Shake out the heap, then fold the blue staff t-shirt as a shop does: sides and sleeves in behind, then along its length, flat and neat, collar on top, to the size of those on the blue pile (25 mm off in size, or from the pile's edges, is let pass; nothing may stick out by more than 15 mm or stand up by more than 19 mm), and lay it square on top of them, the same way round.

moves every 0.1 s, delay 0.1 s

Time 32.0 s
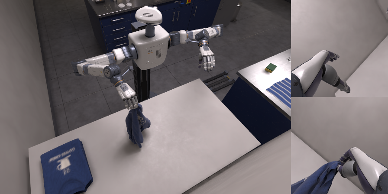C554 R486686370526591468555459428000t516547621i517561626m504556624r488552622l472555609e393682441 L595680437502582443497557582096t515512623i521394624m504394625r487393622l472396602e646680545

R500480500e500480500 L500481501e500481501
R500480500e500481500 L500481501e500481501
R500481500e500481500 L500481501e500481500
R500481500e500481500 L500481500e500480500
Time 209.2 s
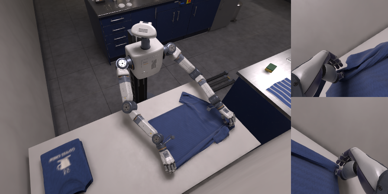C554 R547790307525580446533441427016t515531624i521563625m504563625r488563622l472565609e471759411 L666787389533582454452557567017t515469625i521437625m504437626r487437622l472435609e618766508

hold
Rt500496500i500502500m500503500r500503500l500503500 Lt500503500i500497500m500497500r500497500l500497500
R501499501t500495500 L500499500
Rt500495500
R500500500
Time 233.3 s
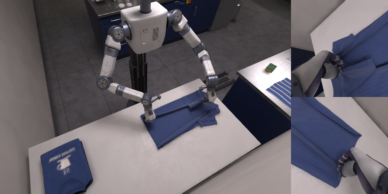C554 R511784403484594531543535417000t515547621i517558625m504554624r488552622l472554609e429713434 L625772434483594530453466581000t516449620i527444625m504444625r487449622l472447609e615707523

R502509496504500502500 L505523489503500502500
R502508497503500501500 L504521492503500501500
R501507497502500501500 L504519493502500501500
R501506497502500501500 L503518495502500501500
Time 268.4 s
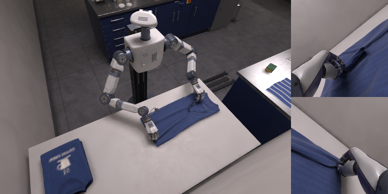C554 R521790364519591463542458419000t513548621i517557625m503556624r488551622l472553609e424760433 L617786448518591462461542582000t517453622i529446625m503446625r487451622l472449609e614751569

hold
R500500500
hold
hold
hold
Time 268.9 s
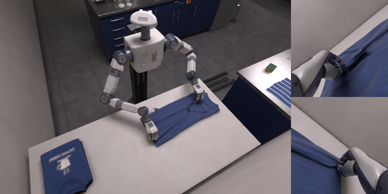C554 R521790364519591463542458419000t513548621i517557625m503556624r488551622l472553609e424760433 L617786448518591462461542582000t517453622i529446625m503446625r487451622l472449609e614751569

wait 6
R499500502 L500501500
R498500504
R497499505 L499502501
R497499506 L499502501
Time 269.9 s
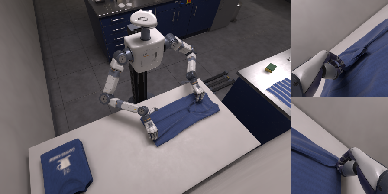C554 R520790365519591463542458419000t513548621i517557625m503556625r488551622l472553609e423760433 L617786448518591462461542582000t517453622i529446625m503446625r487451622l472449609e613751569

R497499507 L499502501
R497500507 L499502501
R497500506 L499502501
R498500505
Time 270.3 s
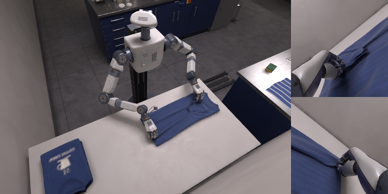C554 R519789367519591463542458419000t513548621i517557625m503556624r488551622l472553609e422760435 L616787449518591462461542582000t517453622i529446625m503446625r487451622l472449609e613751570

R499500503 L500501500
hold
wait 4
R500500500501500500500 L500500501501500500500
R499500501502500501500t505520490i502482493m502493497r500501500l500501500 L500501501502499501500t501479488i491514494m501507496r500498500l500499500
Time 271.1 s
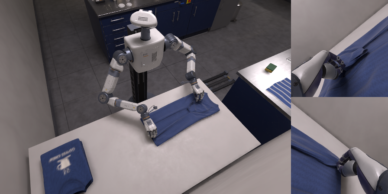C554 R519789368519591463542458419000t513548621i517557625m503556625r488551622l472553609e421760435 L616787449518591462461542582000t517453622i529446625m503446625r487451622l472449609e613752570

R499500501503500501500t503504498i503491497m502498499r500505500l500505500 L500501501503499502500t499495497i492507497m501501498r500494500l500495500
R500500501503500501500t502488503i503501500m501504501r500508499l500507500 L499501501503500502500t498511502i493497500m501495500r501492500l500492500
R500500501503500501500t501485503i502503499m500505500r500508500 L499500501503500501500t500515503i496495500m501494500r501492500l500491500
R500500501503500502500t501483503i500505499m500506500r500507500l500507500 L499501501503500501500t501516503i497494500m501495500r500492500l501493500
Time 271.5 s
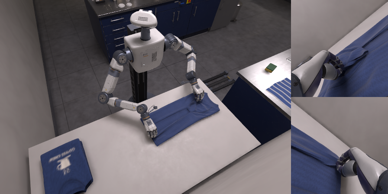C554 R518789369518592466542461418000t515545622i521558626m504557625r488555621l473557609e421760434 L616788449516592465460539583000t514455622i524444626m503443625r487446621l472444609e614751569

R499500501503500502500t500490501i500505500r500505500l500506500 L500500501503500501500i498494500m500495500r499493500l500494500
R499500501503500502500t500494500i500505500m500504500r500505500l500507500 L500500501503500502500t500506500i499495500m500495500r499493500l500494500
R499499501503500502500m500503500r500504500 L500499501503500502500i500497500
R500498501503500501500t500497500i500505500m500504500r500505500l500505500 L499500502504500502500t500503500i501496500m500496500r500495500l500495500
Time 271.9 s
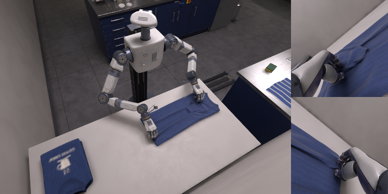C554 R518790369516594470543466416019t515529624i521563625m504563625r488563621l473565609e421759433 L616788450515594469459534585019t515471624i520437625m504436625r487437621l472435609e615750568

R500499501504500501500 L499499502504500501500
R499500501504500502500t500496500i500504500m500504500r500504500l500504500 L499499501503500501500t500504500i500495500m500496500r500496500l500495500
R499499501503500502500m500503500 L499499502503500502500l500497500e506493497
R499498502503500502500t500497500i500502500m500503500r500503500l500503500 L499499503504500502500t500503500m500497500r500497500l500497500
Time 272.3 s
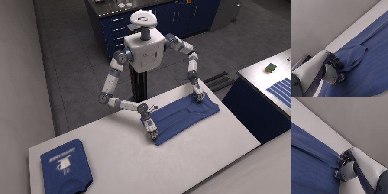C554 R518789370513596474544471415027t515526624i521568625m504568625r488569621l473571609e422758431 L615787451513596473458530586027t515474624i521432625m504432625r487431621l472429609e617748566

R499497504504499502500e499493493 L498497504504500502500m500499500l500499500
R498495505505499502500t500498500i500502500m500502500 L497495506505500502500t500502500i500499500m500499500l500499500
R497492506505500502500 L496492508505500502500l500499500
R496489507505500503500r500501500l500501500 L495488509505500502500i500498500m500499500r500499500
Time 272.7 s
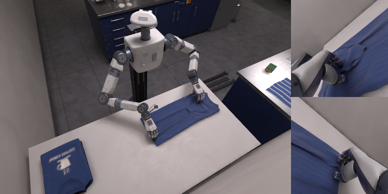C554 R517788372511597480545477414032t515523624i521570625m504571625r488571621l473573609e422755429 L614787453510597479458523587032t515477624i521430625m504429625r487429622l472427609e620745566

R496487508505500503500 L496487508505500503500t500501500i500499500m500499500l500499500
R496485508505501503500 L497485506506500503500
R496483507505504502500 L498483502505501502500
R495481507505506502500 L499480500504502502500
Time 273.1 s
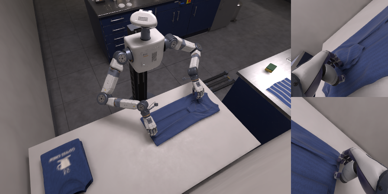C554 R515783375507599486546484412034t515522624i521571625m504572625r488572621l473574609e422753427 L613782456506599486457515589035t515478624i521428625m504428625r487428622l472426609e623741565

R495477507504507501500 L499476498504503502500
R494473507504508502500 L499472497504503502500
R493471507504509502500 L498469496504503501500
R493471506504508502500 L498469495504502501500
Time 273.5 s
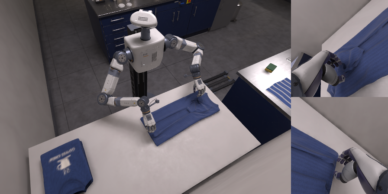C554 R513774378504600492537491408034t515522624i521571625m504572625r488572621l473574609e424751424 L612772456503600491460509591035t515478624i521428625m504428625r487428622l472426609e626737561

R495480504503505501500 L499479496
L499492498501501501500
hold
L500500500
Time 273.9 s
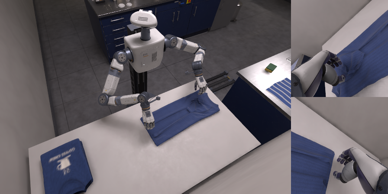C554 R511766380502600495530495405034t515522624i521571625m504572625r488572621l473574609e426750422 L611764455502600495461505592035t515478624i521428625m504428625r487428622l472426609e628736556

hold
R499500500500502500500 L501504498501500500500
R498500502500504500500 L501512494504500501500
R497500503500506500500 L502518491507500503500
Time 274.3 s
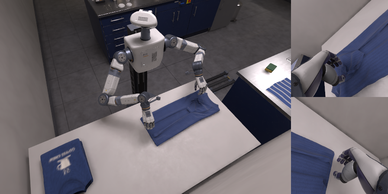C554 R510766380502600495529495404034t515522624i521571625m504572625r488572621l473574609e426750422 L611765454502600496462504592035t515478624i521428625m504428625r487428622l472426609e628736556

R497500504500507500500 L503520490508500503500
R497500504501508500500 L503519491508500503500
R496500505501508500500 L501518492507500503500
R496500505501508501500 L501517494507500502500
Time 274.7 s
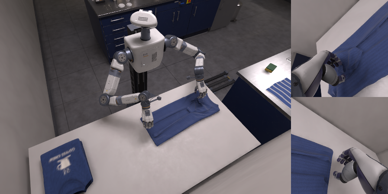C554 R509766381501600496519496402034t515522624i521571625m504572625r488572621l473574609e428751422 L612773451497600507462492592035t515478624i521428625m504428625r487428622l472426609e627741549

R496500505500507501500 L501517495507500502500
R496500505500508500500e503500499 L501517497506500502500
R495500506500509500500 L501516499
R495500507500509500500 L500516500
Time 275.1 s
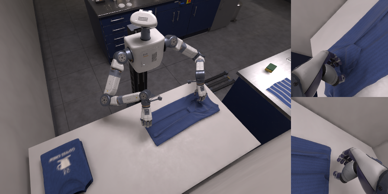C554 R507766384500600496508496400034t515522624i521571625m504572625r488572621l473574609e429752422 L613780449494599516462483591035t515478624i521428625m504428625r487428622l472426609e625745544

R496500507500509500500 L500516501
R496500507500510500500 L500514500
R496500507500510500500 L500512500
R495500507501510500500e505500498 L499508502
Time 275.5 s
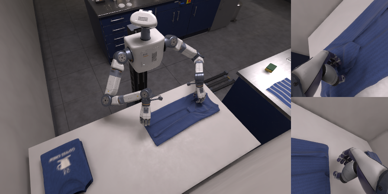C554 R505766386500600496494496400034t515522624i521571625m504572625r488572621l473574609e431753423 L613785449494599516462483591035t515478624i521428625m504428625r487428622l472426609e624747544

R495500507502510500500e497483488 L498504505
R496499507502509500500e490465477 L497502508
R495500506501509500500e488457475 L496501511
R494500506501509500500e491461479 L495501512
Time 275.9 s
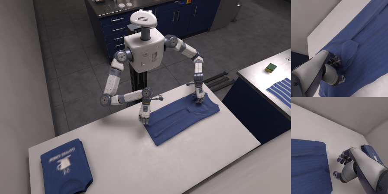C554 R504766389500600497483497402034t515522624i521571625m504572625r488572621l473574609e430747418 L612787451494599516462483591035t515478624i521428625m504428625r487428622l472426609e624747547

R495500506501509500500e495465483 L495501512
R495501506501509500500e498471487 L495501513
R496501505501508500500e499475489 L496500513
R496501505501508500500e500477490 L495500513
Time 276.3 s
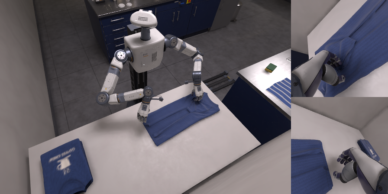C554 R502767392500600498469498405034t515522624i521571625m504572625r488572621l473574609e428733411 L610788457494599516462483591035t515478624i521428625m504428625r487428622l472426609e624745551

R496501505501508500500e501478491 L495501512
R496501505501508500500e502479492 L495501512
R496501505501508500500e503481493 L496501511
R496501505501508500500e503483494 L496500510
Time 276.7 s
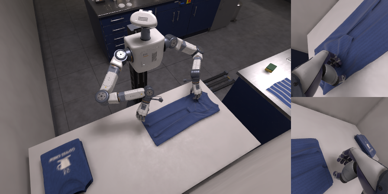C554 R500767394500600499458499409034t515522624i521571625m504572625r488572621l473574609e428724408 L608788462494599516462483591035t515478624i521428625m504428625r487428622l472426609e625743556

R497501505501508500500e504486495 L497500508
R497502505501508500500e504486495 L497498507
R497502505500508500500e505489496 L497494506499502500500
R496502504500508500500t500502500r500499500l500499500e504488496 L497489505499503500500
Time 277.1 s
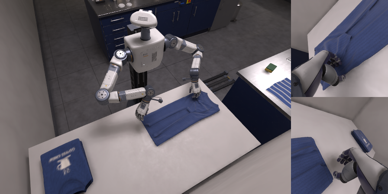C554 R498768396500600500448500415034t515522624i521571625m504572625r488572621l473574609e430718405 L606787465494599515462483591035t515478624i521428625m504428625r487428622l472426609e625740559

R497502504500508500500t500507499i500498500m500498500e504489496 L497483504498503499500
R497502503500507500500t500502500i500500501m500499500e505491497 L497479502498504499500
R498502503500506500500t500498500 L498477500497505499500
R498503503501506500500t500496501m500501500e503494498 L498477493497507499500
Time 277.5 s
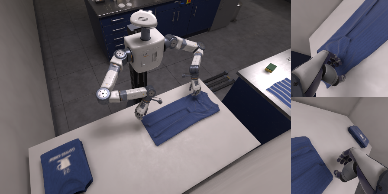C554 R497769397500600499439500421030t515526624i521571625m504570625r488572621l473573609e431714404 L605780466496599513467486593035t515478624i521428625m504428625r487428622l472426609e627736561

R498503503501505500500 L497477485496510499500
R499502502500504500500 L497476476495512500500
R499503502500504500500e504498499 L497474469495512500500
L497478472496509499500
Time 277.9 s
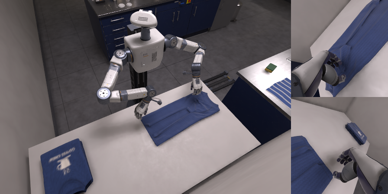C554 R496770398500600500434500425034t515522624i521571626m504571625r488571621l473573609e433712404 L604771459498600507480493598035t515478624i521428625m504428625r487428622l472426609e628735558

L499488484498505499500
hold
hold
hold
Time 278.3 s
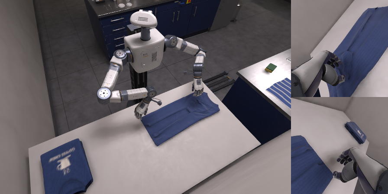C554 R496770398500600500433500426034t515522625i521571626m504571625r488571621l473573609e433712403 L604766453500600505487495599035t515478624i521428625m504428625r487428622l472426609e629738550

L501501488500504500500
L502501476500508500500
L502502465499512501500
L503502460499514501500t500499500i500501500
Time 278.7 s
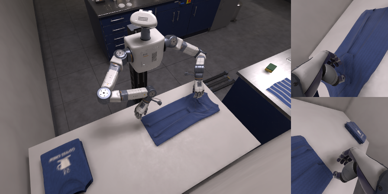C554 R496770399500600500433500426034t515522625i521571626m504571625r488571621l473573609e433712403 L605767447500600505494495600035t515478624i521428625m504428625r487428622l472426609e628740546

L503502456499516500500t500500501
L503501452499517500500
R500500500500501500500 L503502448498518500500
L504502446498519501500t500500499r500501500
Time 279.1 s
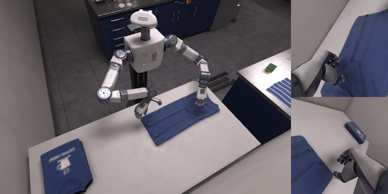C554 R496770399500600500433500426034t515522625i521571626m504571625r488571621l473573609e433712403 L606767429500600504517496599035t515478625i521429625m504428625r487428622l472426609e626743529

L504502446498519500500
L504502447498519500500
L504502448498518500500
L504502450498517500500l500501500
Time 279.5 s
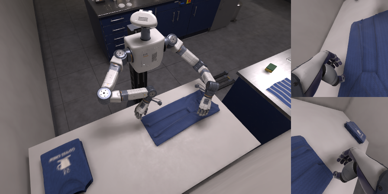C554 R496770399500600500432500427034t515522625i521571626m504571625r488571621l473573609e433712403 L608768410500600502539498592034t515478624i521429625m504428625r487428622l472426609e621742508

L504502453499516500500t501496500i500503500m500501500
L504502457499515500500t500501500i501500500m500499500
L503502463499513500500t500500501i500499500m500501500
L502502470498511500500
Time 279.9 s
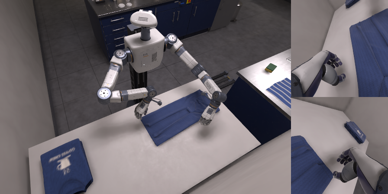C554 R496770398500600500432500427034t515522625i521571626m504571625r488571621l473573609e433712403 L610769388499600501561500579033t515477624i521430625m504428625r487428622l472427609e612734486

L501501483m500501500
L501500494499502499500
hold
hold
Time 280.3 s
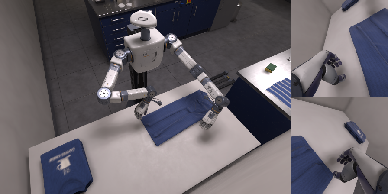C554 R496770398500600500432500426034t515522625i521571626m504571625r488571621l473573609e433712403 L610769382500600500568500574033t515477625i521429625m504429625r487428622l472427609e605726475

hold
hold
R498500499 B500502500
R497500498 B500503500
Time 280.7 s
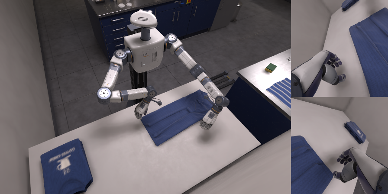C554 R496770398500600500432500426034t515522625i521571626m504571625r488571621l473573609e433712403 L610769382500600500567500574033t515477625i521429625m504429625r487428622l472427609e605726475

R496500498 B500505500
R494500497 B500507500
R492500496 B500509500
R491500496 B500510500
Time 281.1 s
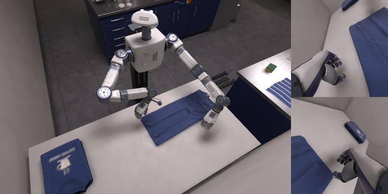C554 R496770399500600500432500427034t515522625i521571626m504571625r488571621l473573609e433712405 L613769383500600500567500574033t515477625i521429625m504429625r487428622l472427609e607726476

R489500495 B500511500
R488500494 B500512500
R487500494 B500513500
R486500494 B500514500
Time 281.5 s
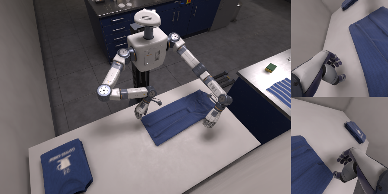C554 R496770399500600500432500426034t515522625i521571626m504571625r488571621l473573609e433711408 L617769386500600500567500574033t515477625i521429625m504429625r487428622l472427609e611726478

R485500493 B501515500
R484500492 B501516500
R485500492 B500516500
R484499493e484494507 B500516500
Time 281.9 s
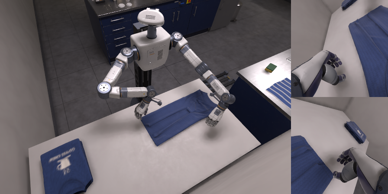C554 R496770398500600500432500426034t515522625i521571626m504571625r488571621l473573609e432710414 L623769388500600500567500574033t515477625i521429625m504429625r487428622l472427609e617726481

R484499493e484493507 B500516500
R484500492 B500516500
R485501493 B501516500
R485500493 B501515500
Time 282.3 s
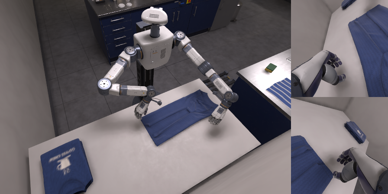C554 R496770399500600500432500426034t515522625i521571626m504571625r488571621l473573609e432708420 L630769392500600500567500574033t515477625i521429625m504429625r487428622l472427609e624726484

R486500493 B500514500
R486500494 B500513500
R487500494 B500513500
R489500494 B500512500
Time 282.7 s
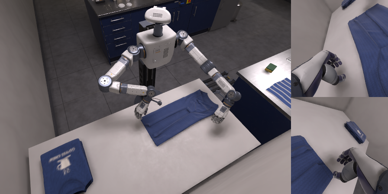C554 R496770399500600500432500426034t515522625i521571626m504571625r488571621l473573609e432707425 L635769395500600500567500574033t515477625i521429625m504429625r487428622l472427609e629726487

R491500495 B500510500
R492500496 B500508500
R492500497 B500507500
R494500498 B500505500
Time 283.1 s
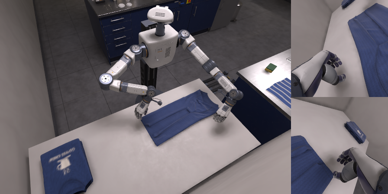C554 R496770399500600500432500426034t515522625i521571626m504571625r488571621l473573609e433707430 L639769397500600500567500574033t515477625i521429625m504429625r487428622l472427609e633726489

R496500498 B500503500
hold
R500501499
R502500500500499500500 B500500498
